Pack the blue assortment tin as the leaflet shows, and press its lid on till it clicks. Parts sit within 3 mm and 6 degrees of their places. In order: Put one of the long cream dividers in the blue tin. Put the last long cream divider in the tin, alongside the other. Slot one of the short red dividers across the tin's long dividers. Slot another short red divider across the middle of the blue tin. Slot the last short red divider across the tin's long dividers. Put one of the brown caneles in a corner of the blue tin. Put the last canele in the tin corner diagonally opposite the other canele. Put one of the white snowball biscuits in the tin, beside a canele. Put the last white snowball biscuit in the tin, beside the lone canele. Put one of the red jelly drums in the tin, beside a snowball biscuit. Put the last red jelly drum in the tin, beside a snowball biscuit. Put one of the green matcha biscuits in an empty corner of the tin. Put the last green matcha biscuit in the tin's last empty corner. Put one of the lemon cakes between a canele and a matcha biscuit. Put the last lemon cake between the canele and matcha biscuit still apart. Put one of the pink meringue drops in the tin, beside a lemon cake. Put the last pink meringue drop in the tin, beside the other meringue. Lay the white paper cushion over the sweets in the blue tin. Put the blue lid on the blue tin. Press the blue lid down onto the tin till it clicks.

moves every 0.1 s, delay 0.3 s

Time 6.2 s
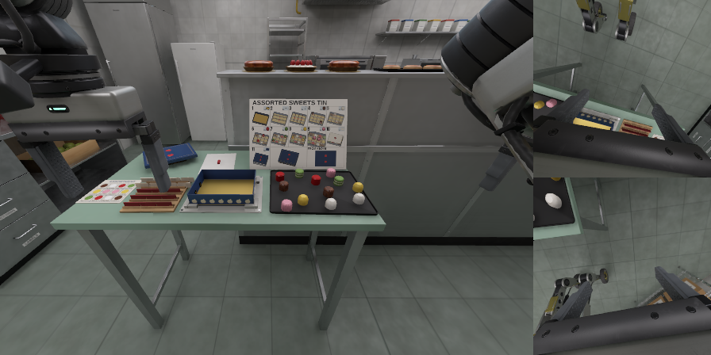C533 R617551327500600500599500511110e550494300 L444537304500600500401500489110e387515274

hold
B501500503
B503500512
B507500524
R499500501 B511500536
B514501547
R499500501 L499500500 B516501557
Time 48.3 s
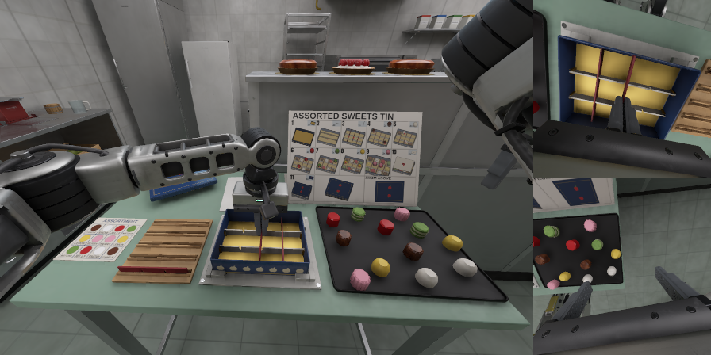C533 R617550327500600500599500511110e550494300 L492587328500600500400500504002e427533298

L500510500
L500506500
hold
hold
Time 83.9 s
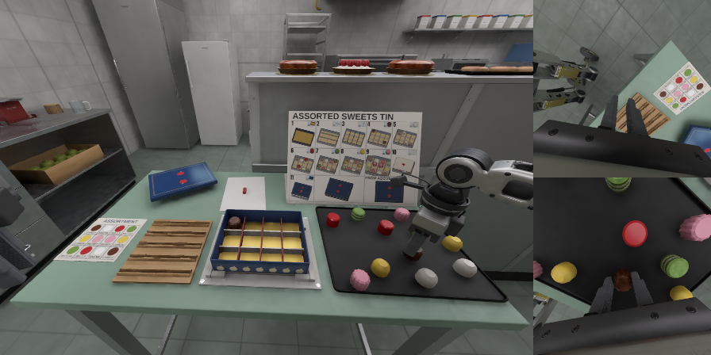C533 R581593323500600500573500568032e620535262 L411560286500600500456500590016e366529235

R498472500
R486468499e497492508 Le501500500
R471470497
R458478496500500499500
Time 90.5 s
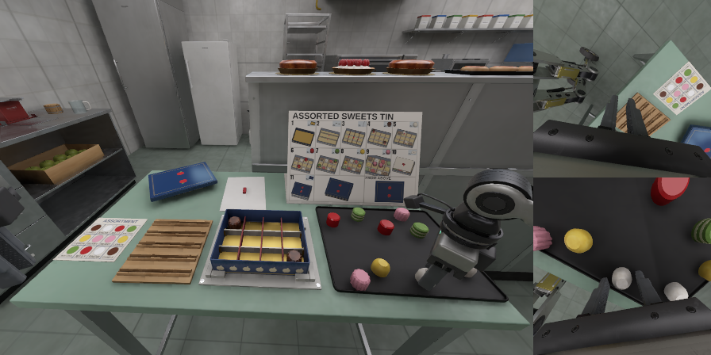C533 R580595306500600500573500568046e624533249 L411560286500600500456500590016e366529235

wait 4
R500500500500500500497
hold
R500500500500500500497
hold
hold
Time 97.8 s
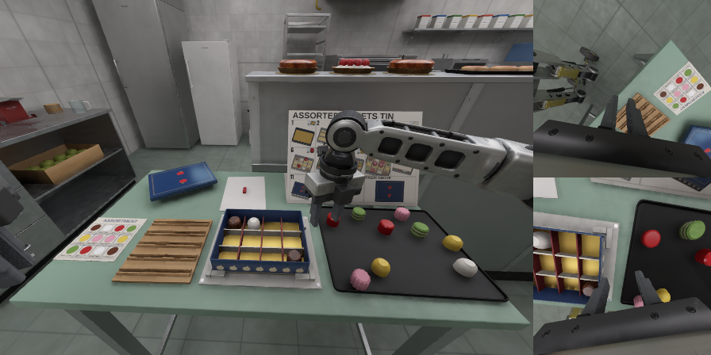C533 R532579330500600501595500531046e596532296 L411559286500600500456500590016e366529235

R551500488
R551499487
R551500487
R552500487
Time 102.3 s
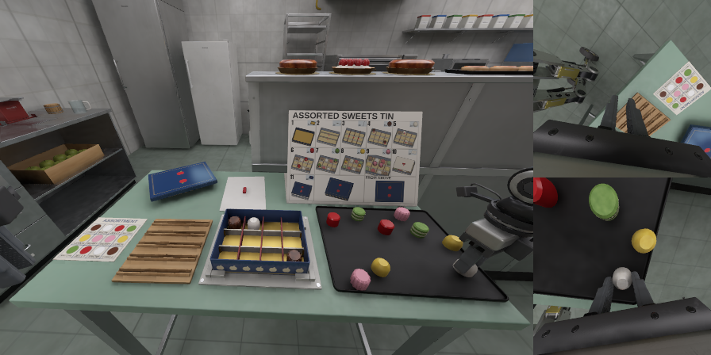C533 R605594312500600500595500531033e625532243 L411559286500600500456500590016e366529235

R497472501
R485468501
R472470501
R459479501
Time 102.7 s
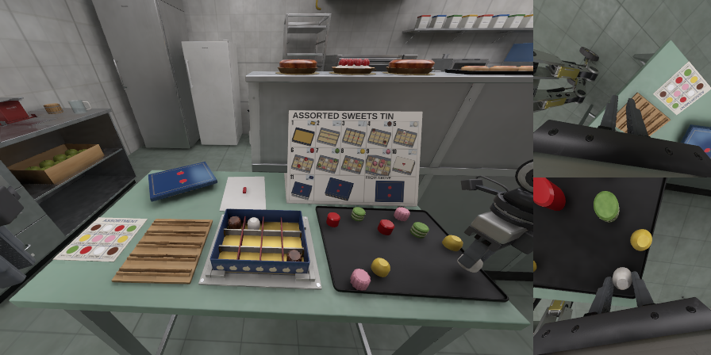C533 R605588312500600500595500531033e625532243 L411559286500600500456500590016e366529235

R450488502
R446495502
R445499502e492498534 Le501500500
R446500502e488497537
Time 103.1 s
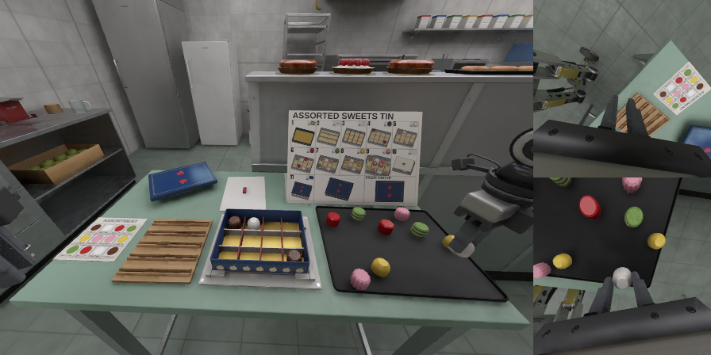C533 R591577313500600500595500531033e624532247 L411559286500600500456500590016e366529235

R446499503e485497540 Le501500500
R446500503
R446500503
R446500502
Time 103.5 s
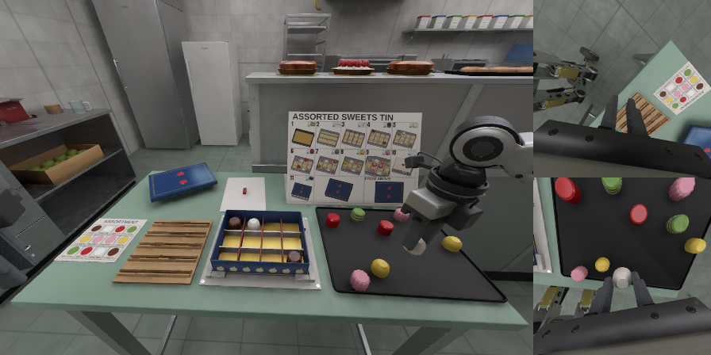C533 R567577313500600500595500531033e620532262 L411560286500600500456500590016e366529235

R446500502
R446500502
R445500502e460497538
R445500502e458494534
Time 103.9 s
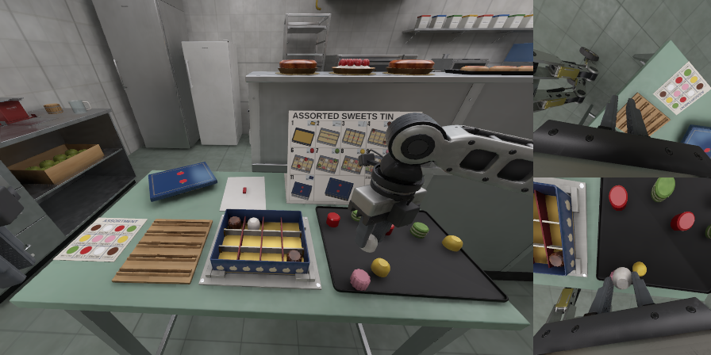C533 R544576314500600500595500531033e610532281 L411560286500600500456500590016e366529235

R446501503
R447502503
R449503502
R458506502501501501500
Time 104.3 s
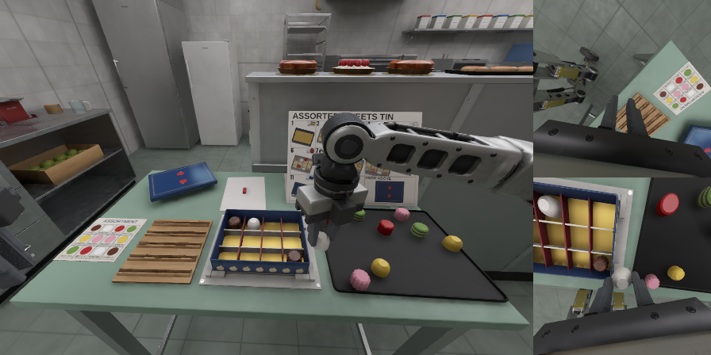C533 R520576315500600500595500531033e593530298 L411559286500600500456500590016e366528235

R470510502
R484516501
R495519501
R500517500
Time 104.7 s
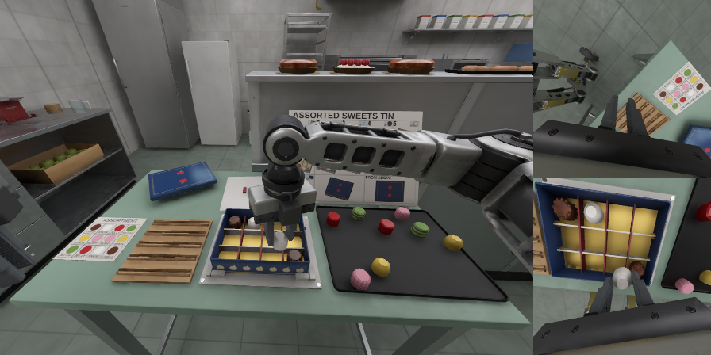C533 R500578316500600500595500530033e573530307 L411559286500600500456500590016e366529235

R501512500
R501506499
hold
hold
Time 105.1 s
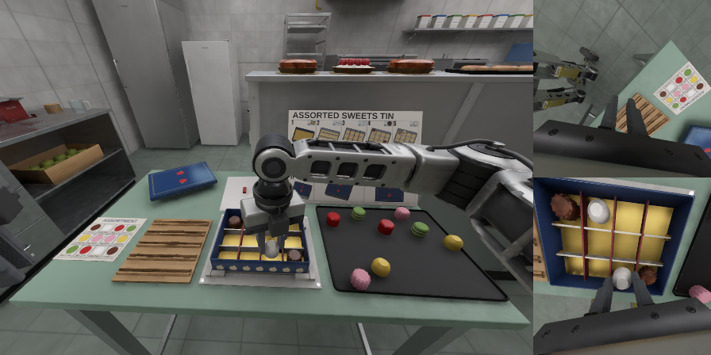C533 R498585316500600501595500530033e570534308 L411559286500600500456500590016e366529235

hold
R500506500
R501512500499499499500
R501513500
R500509500
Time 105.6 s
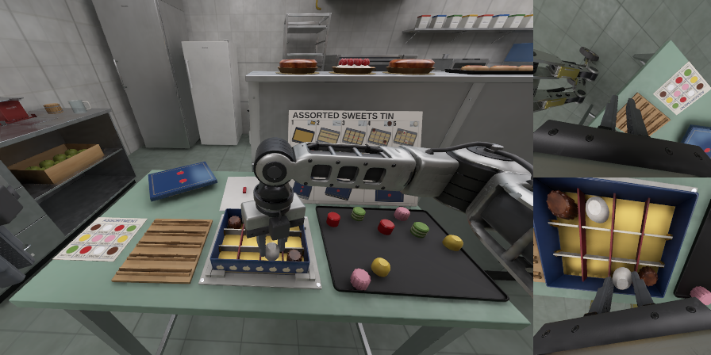C533 R498586316500600501595500530033e570535308 L411559286500600500456500590016e366529235

R500505499
hold
hold
hold
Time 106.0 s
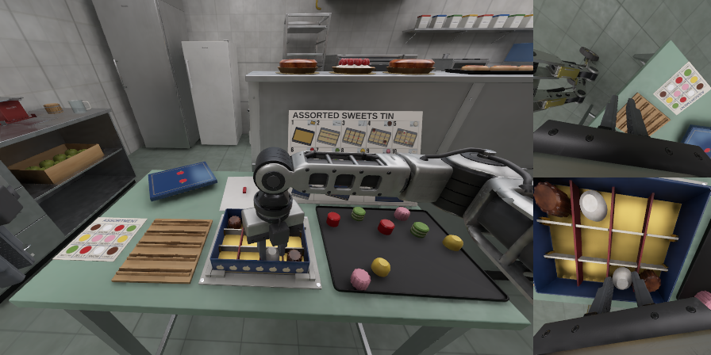C533 R498591316500600500595500531033e570537308 L411559286500600500456500590016e366529235

R500500500500500500515
R500500500500500500507
hold
hold
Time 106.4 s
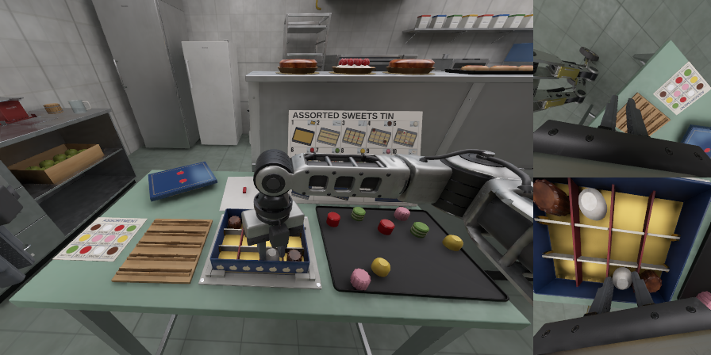C533 R498592316500600500595500531035e570537308 L411559286500600500456500590016e366529235

R500498500
R500493501
R500485501
R500476500e498484501
R507474506
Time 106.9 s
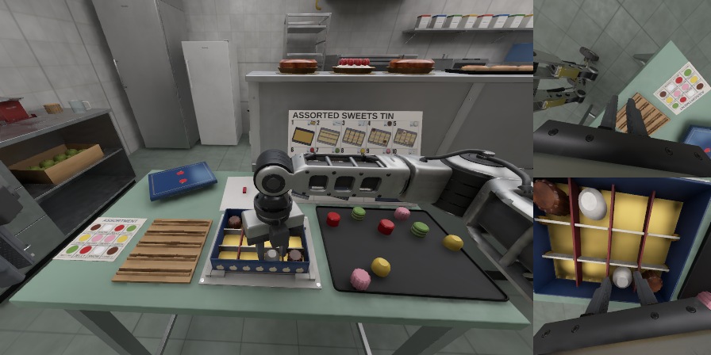C533 R498591316500600500595500531040e570537308 L411559286500600500456500590016e366529235

R521480516
R534488525
R541494529
R544497531500500500507
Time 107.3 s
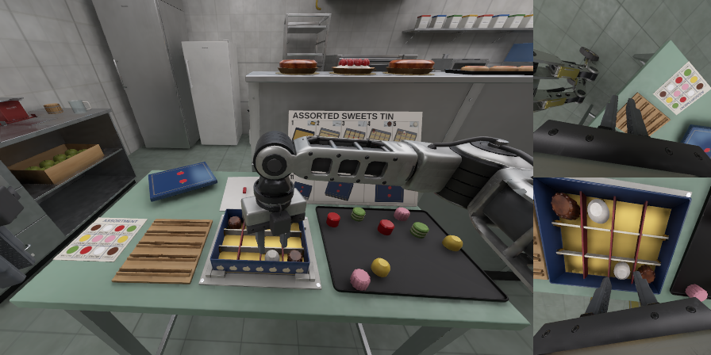C533 R499583317500600500595500531040e571532308 L411560286500600500456500590016e366529235

R545499531
R544502531
R543506531e518499489
R540512529
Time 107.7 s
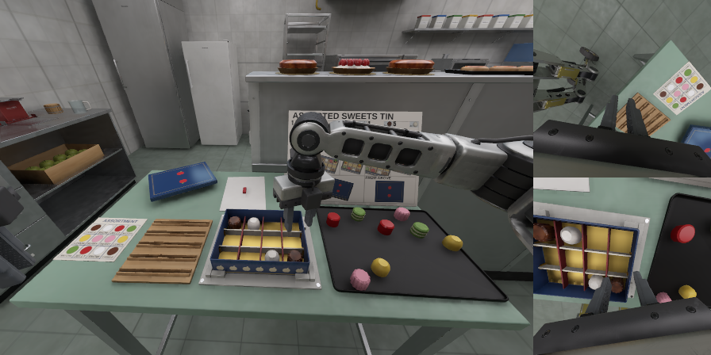C533 R516579329500600500595500531041e583532304 L411560286500600500456500590016e366529235

R535518526
R527520519
R517516512
R508510506
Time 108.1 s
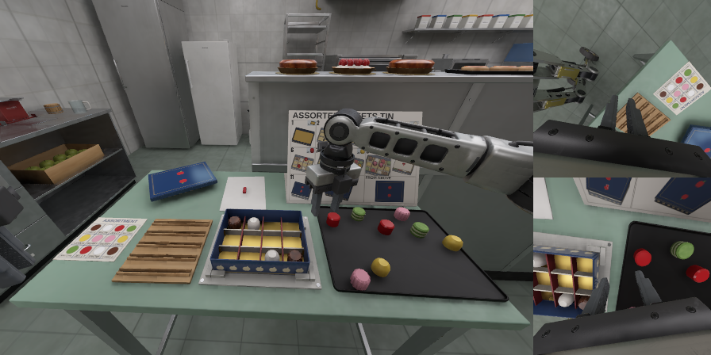C533 R534582342500600499595500531047e591532299 L411559286500600500456500590016e366529235

R502504503
hold
hold
hold
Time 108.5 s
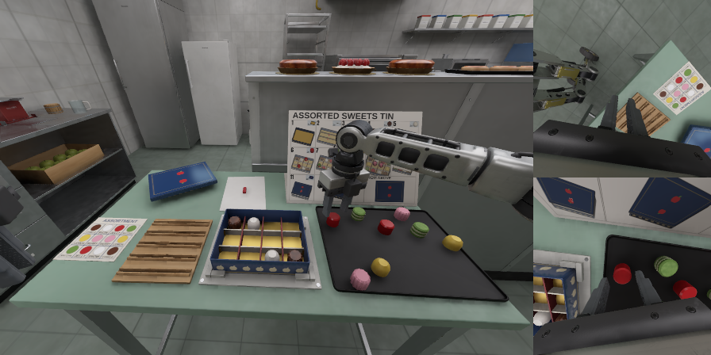C533 R542589348500600500595500531047e593535297 L411559286500600500456500590016e366529235

hold
R500505498
R500510497501501500500
R500511498
R500508499
R500505500
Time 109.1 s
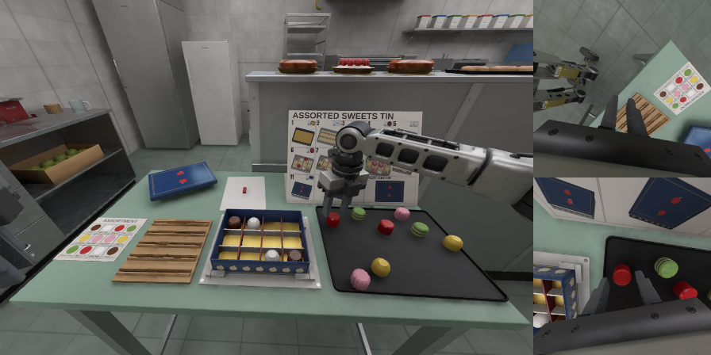C533 R542589348500600500595500531047e593535297 L411559286500600500456500590016e366529235

hold
hold
R500500500500500500488
hold
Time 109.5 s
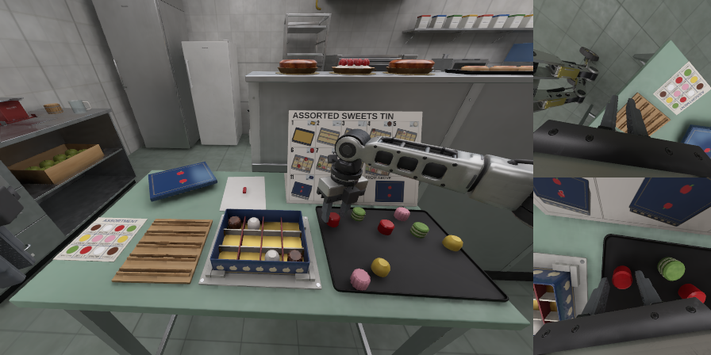C533 R542593347500600501595500530047e594537297 L411559286500600500456500590016e366529235

hold
hold
hold
hold
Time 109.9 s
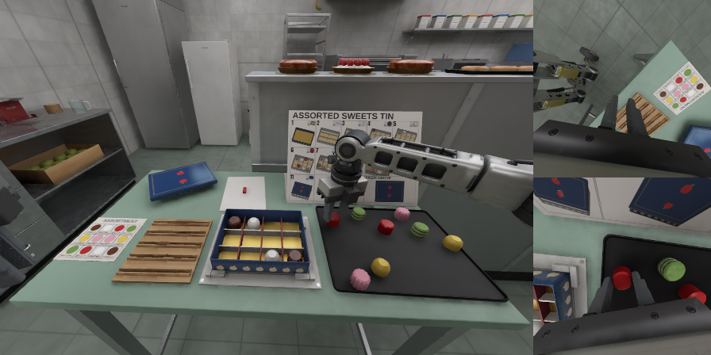C533 R542593347500600501595500530035e594537297 L411559286500600500456500590016e366529235

R500499500500500500497
R500500500500500500496
hold
R500500500
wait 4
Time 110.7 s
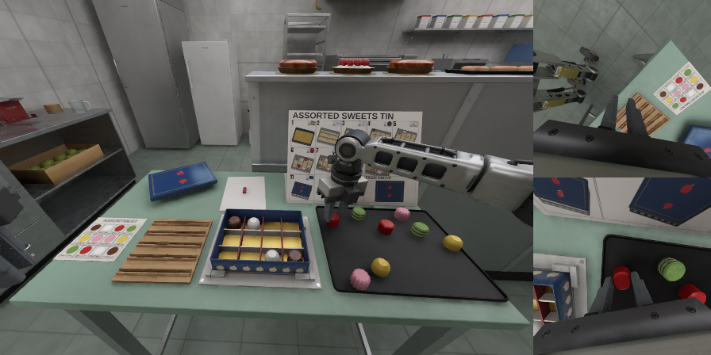C533 R542593347500600501595500530031e594537297 L411559286500600500456500590016e366529235

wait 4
R500495500
R500488500
R500478500
R498471500
R488469498
R475471496e485485510
R462479495
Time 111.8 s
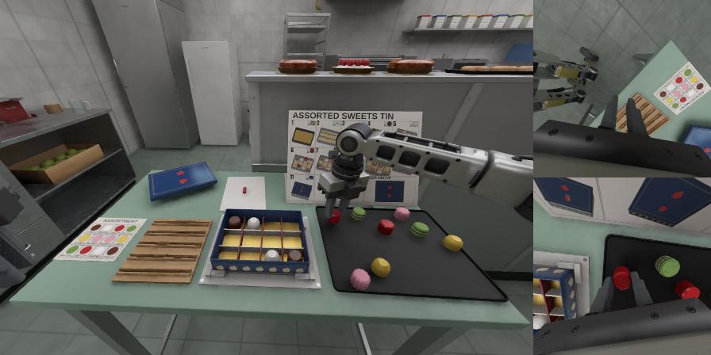C533 R542588347500600501595500530031e594535297 L411559286500600500456500590016e366529235

R455488494
R452496493
R451499493499499501500
R451502493
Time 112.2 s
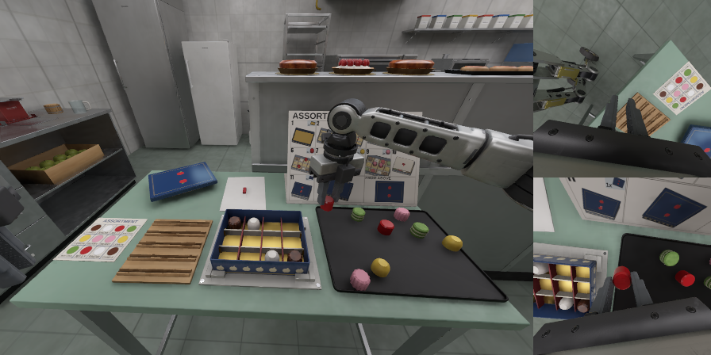C533 R532576346500600501595500530031e588530301 L411560286500600500456500590016e366529235

R453504493e466499511
R461507495e470499508
R473509496
R486515498
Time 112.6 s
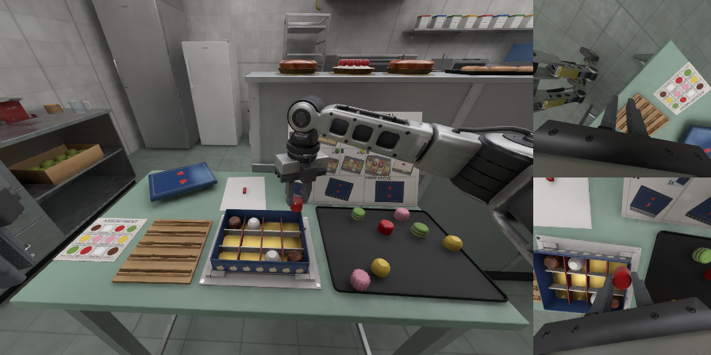C533 R511576343500600500595500531031e574530307 L411560286500600500456500590016e366529235

R495518500
R500517501
R500512500
hold
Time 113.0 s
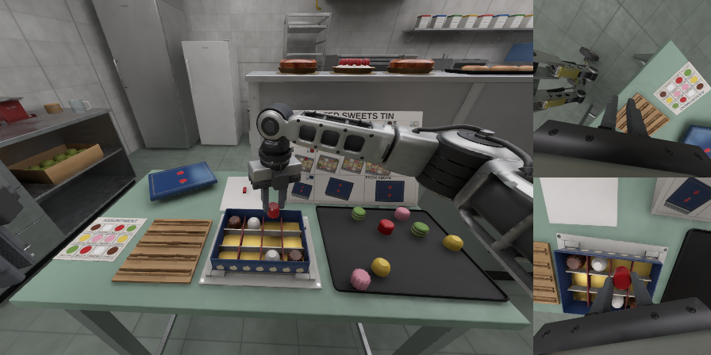C533 R499579341500600500595500531031e564531310 L411559286500600500456500590016e366529235

R501501500
hold
hold
R500508500
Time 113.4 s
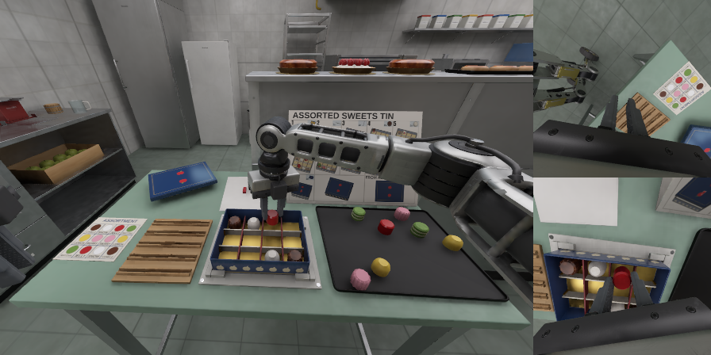C533 R499585341500600500595501531031e564534310 L411559286500600500456500590016e366529235

R499516500
R500517500500500499500
R500512500
R500506500
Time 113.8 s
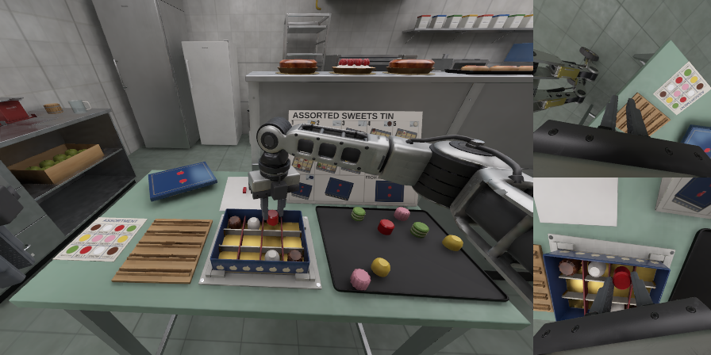C533 R499586341500600500595500531031e564534310 L411559286500600500456500590016e366529235

hold
hold
R500500499500500500508
hold
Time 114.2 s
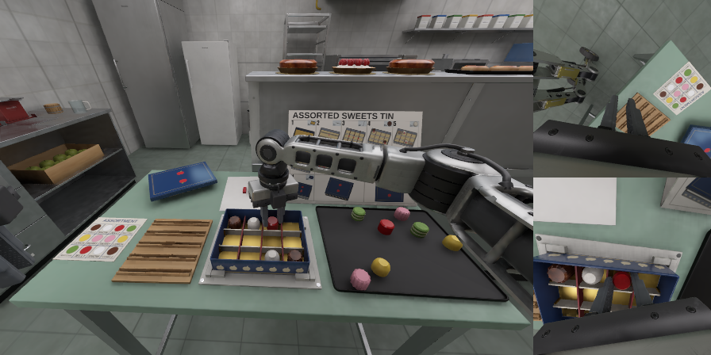C533 R499592341501600500595500531031e564537310 L411559286500600500456500590016e366529235

R500499500
R500496500
R500490500
R500481500
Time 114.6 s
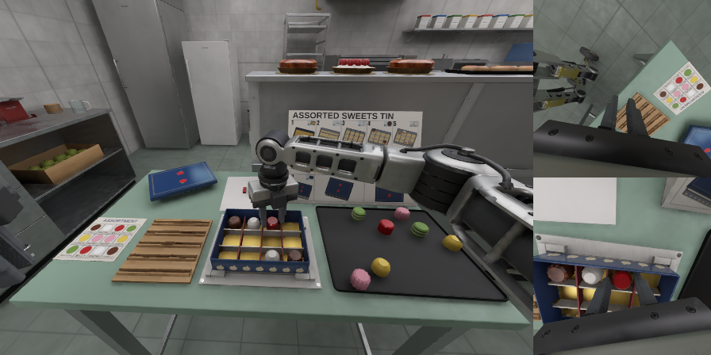C533 R499592341500600500595500531039e564537310 L411559286500600500456500590016e366529235

R503474500e502485501
R517476500e515485497
R535483500
R547491500
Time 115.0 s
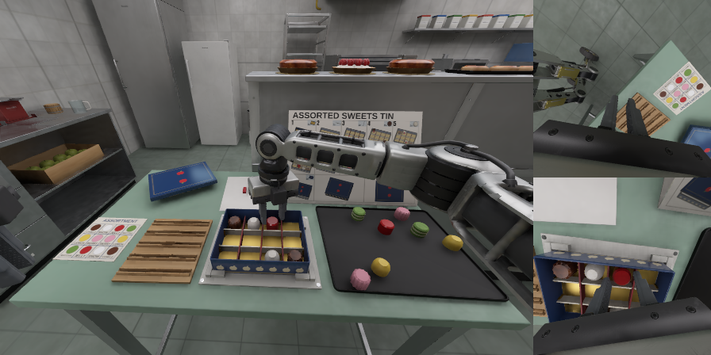C533 R499587341500600500595500531039e564535310 L411559286500600500456500590016e366529235

R551496500500500500507
R552500499
R553501499
R554501499e538499476
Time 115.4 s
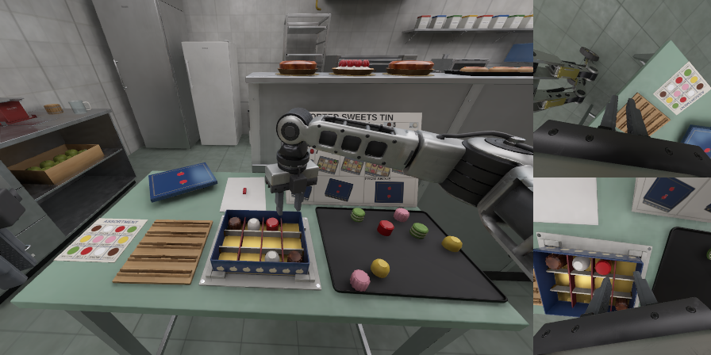C533 R512580341500600500595500531039e575532307 L411560286500600500456500590016e366529235

R554500499e534498476
R553500499e533501474
R552501499500501500500e529502474
R552504500e526500473
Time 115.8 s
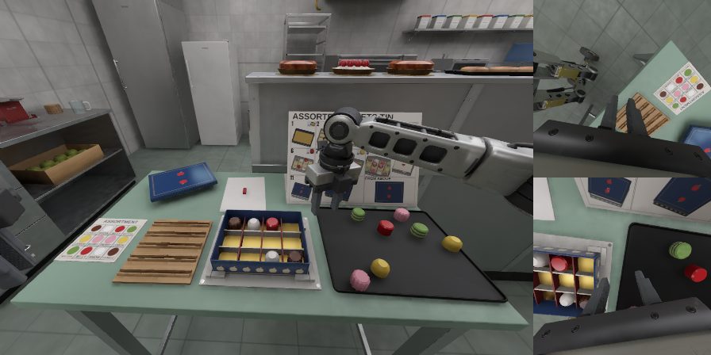C533 R535580341500600501595500531046e593532298 L411560286500600500456500590016e366529235

R551509499
R546515499
R538520500
R525518500
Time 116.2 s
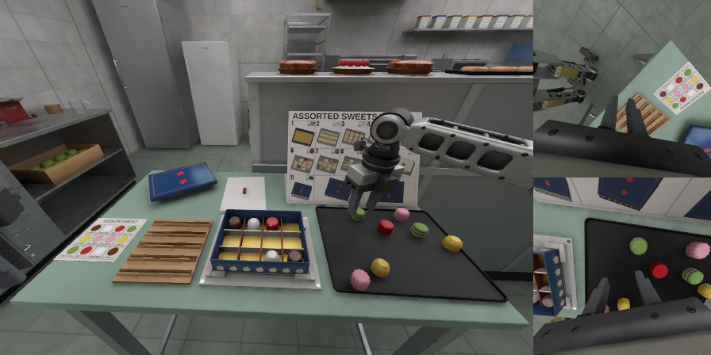C533 R558580341500600501595500530046e606532287 L411560286500600500456500590016e366529235

R514512499
R506506499
R502502500
hold
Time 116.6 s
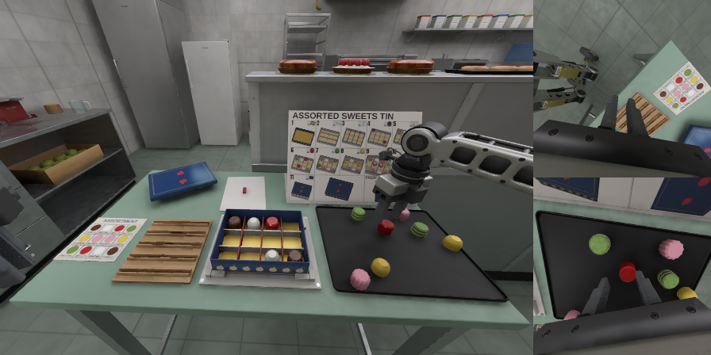C533 R574587340500600500595500530046e612534279 L411559286500600500456500590016e366529235

hold
hold
R500500500
R501503500
R502508501
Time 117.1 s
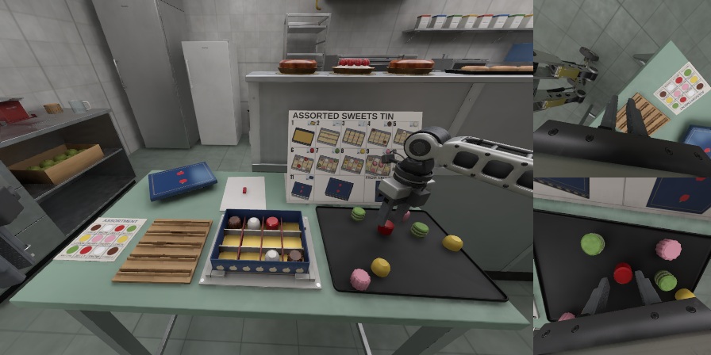C533 R576589340500600501595500530046e612535278 L411559286500600500456500590016e366529235

R502510501499499500500
R500509501
R499507500
hold
hold
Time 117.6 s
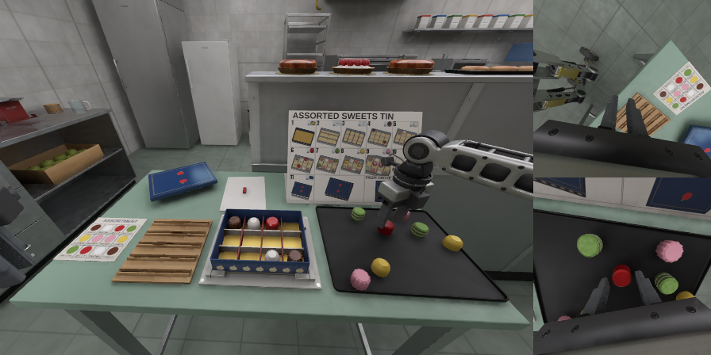C533 R576592341500600500595500531046e612535278 L411559286500600500456500590016e366529235

R501499500500500500489
hold
R500500500
hold
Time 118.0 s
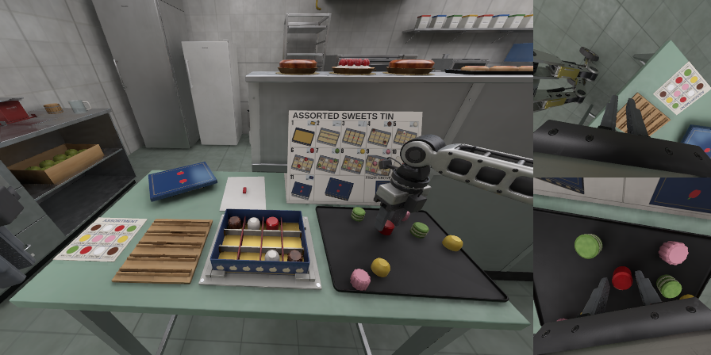C533 R576593341500600500595500531046e612536278 L411559286500600500456500590016e366529235

hold
hold
R500500500500500500497
R500500500500500500496
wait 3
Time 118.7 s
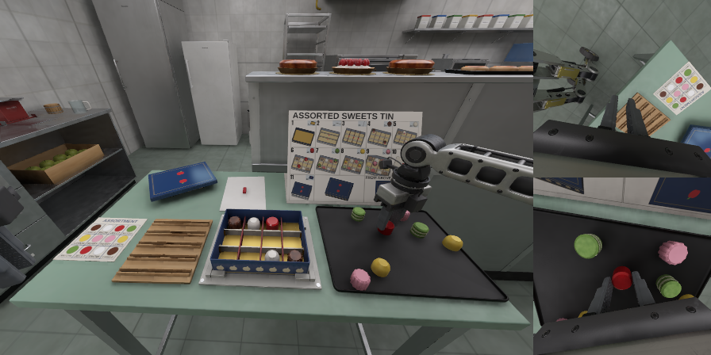C533 R576593341500600500595500531034e612536278 L411559286500600500456500590016e366529235

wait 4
R500495500
R500488501
R500479501
R498472500
R486468497
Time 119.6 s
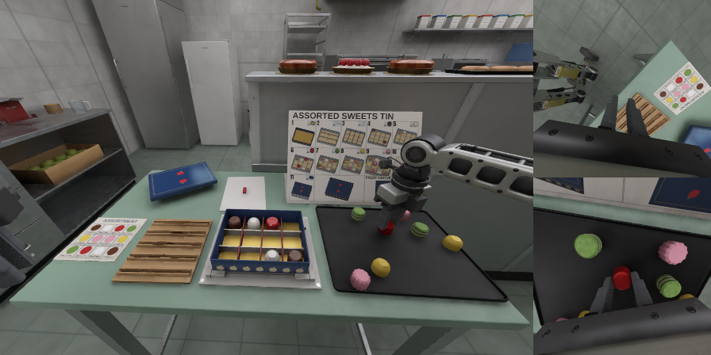C533 R576593341500600500595500531032e612536278 L411559286500600500456500590016e366529235

R472470493e493488508
R460479489
R453488487
R449495486
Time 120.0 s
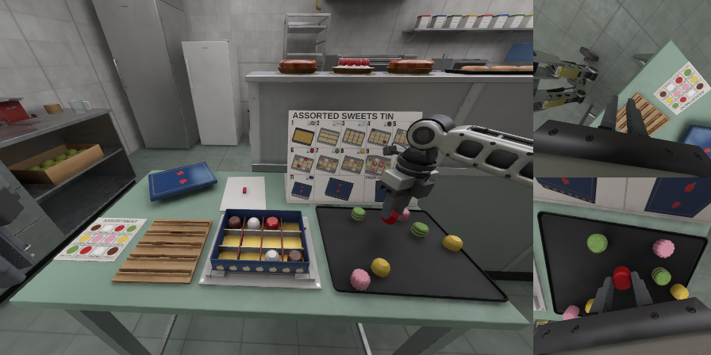C533 R574582340500600500595500531032e611533279 L411559286500600500456500590016e366529235

R448498486
R448500486
R448500487e475496523
R448499487
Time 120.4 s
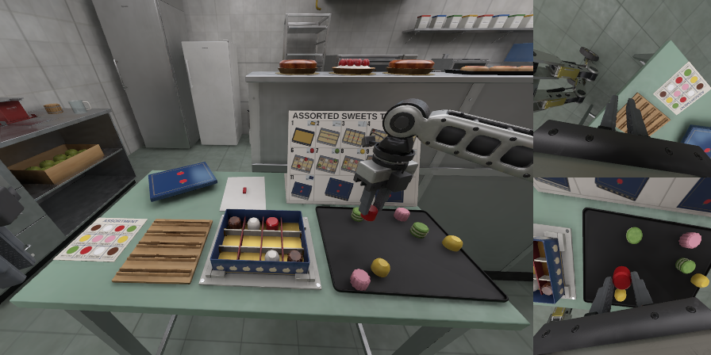C533 R554575335500600500595500531032e606530286 L411560286500600500456500590016e366529235

R448498487
R448499487
R448500486500501501500
R447500486
